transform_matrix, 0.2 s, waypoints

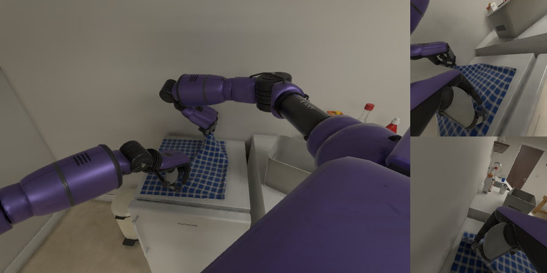R 833 -637 135, 21 -27 -94, -79 -62 0, 0, tips 26 71 216, 29 95 217, 12 79 110, -18 75 98, -39 73 89. L 660 -338 30, 2 -8 -100, -31 95 -8, 6, tips 27 -58 216, 28 -105 218, 11 -76 128, -17 -70 113, -37 -69 102. Head -38 34. Camera 113 -55 729, 65 -51 -57, -61 -79 1
right matrix: 0.580 -0.788 0.207 0.833 -0.740 -0.616 -0.270 -0.637 0.340 0.003 -0.940 0.135; gripper: 0.000; thumb: 0.026 0.071 0.216; index: 0.029 0.095 0.217; middle: 0.012 0.079 0.110; ring: -0.018 0.075 0.098; little: -0.039 0.073 0.089
left matrix: -0.952 -0.306 0.021 0.660 -0.307 0.949 -0.077 -0.338 0.004 -0.080 -0.997 0.030; gripper: 0.006; thumb: 0.027 -0.058 0.216; index: 0.028 -0.105 0.218; middle: 0.011 -0.076 0.128; ring: -0.017 -0.070 0.113; little: -0.037 -0.069 0.102
head: -0.662 0.593

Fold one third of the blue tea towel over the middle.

right matrix: 0.580 -0.788 0.207 0.834 -0.740 -0.616 -0.270 -0.637 0.340 0.003 -0.940 0.135; thumb: 0.029 0.095 0.206; index: 0.033 0.072 0.208; ring: -0.018 0.075 0.097; little: -0.038 0.073 0.089
left matrix: -0.952 -0.307 0.019 0.661 -0.307 0.949 -0.069 -0.341 0.003 -0.071 -0.997 0.030; gripper: 0.007; thumb: 0.026 -0.058 0.218; index: 0.027 -0.106 0.219; middle: 0.011 -0.076 0.130; ring: -0.017 -0.070 0.116; little: -0.037 -0.068 0.104
head: -0.661 0.590
